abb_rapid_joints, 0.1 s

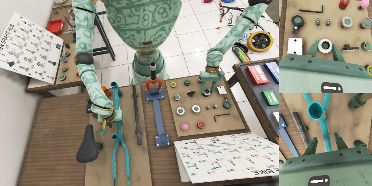R joints 48 22 -37 73 68 -107 59, 583 -232 109, 17 0 -99, 1 -100 0, 56. L joints 55 65 -103 107 2 -40 103, 432 320 39, 63 -13 -77, -20 -98 0, 45. Torso joints 322. Base. Camera 746 -36 787, -44 -7 -90, 10 99 -13
T_ROB_R: MoveAbsJ [48.3,21.7,-37.4,72.7,68.2,-106.7,58.9], vmax, fine, tool0;
T_ROB_R: g_MoveTo 56.2;
T_ROB_L: MoveAbsJ [54.6,65.3,-102.9,107.1,1.9,-40.2,103.1], vmax, fine, tool0;
T_ROB_L: g_MoveTo 44.7;
Set_torso [321.5];
Set_base [0.0,0.0,0.0];

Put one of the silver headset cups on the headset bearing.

T_ROB_L: MoveAbsJ [57.5,68.3,-103.1,111.8,6.8,-41.6,99.5], vmax, fine, tool0;
T_ROB_L: g_MoveTo 34.9;
